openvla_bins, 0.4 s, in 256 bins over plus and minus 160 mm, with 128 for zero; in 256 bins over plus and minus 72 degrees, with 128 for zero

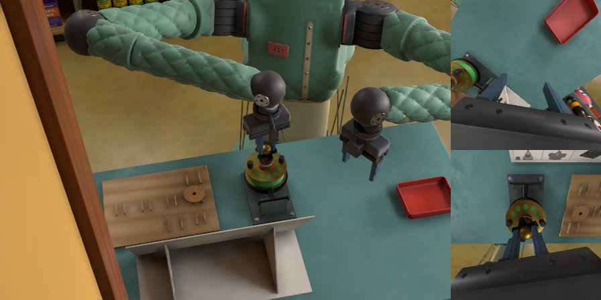R 106 -8 1796, 3 66 75, -92 31 -24, 24. L 331 40 1695, 3 66 75, 68 54 -50, 75. Camera 1514, -4 -66 -75

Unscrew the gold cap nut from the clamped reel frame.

128 128 128 126 77 71 1 128 128 128 128 128 128 174
